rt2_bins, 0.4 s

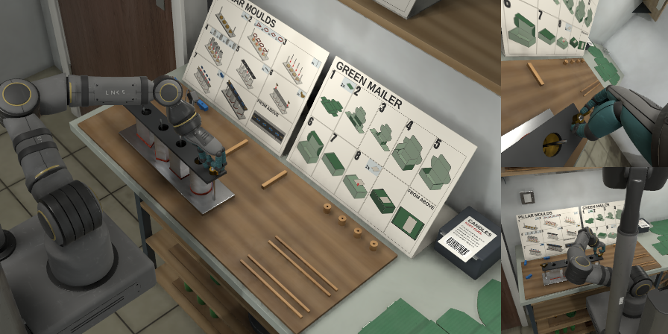R 424 19 129, 1 -1 -100, 25 -97 1, 12, tips 13 22 104, 12 57 105, 5 37 62. Base. Camera -308 -939 1349, 47 53 -71, 75 -66 1

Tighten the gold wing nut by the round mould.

0 130 127 129 129 130 115 255 122 138 125 130 116 125 128 128 126 128 128 128
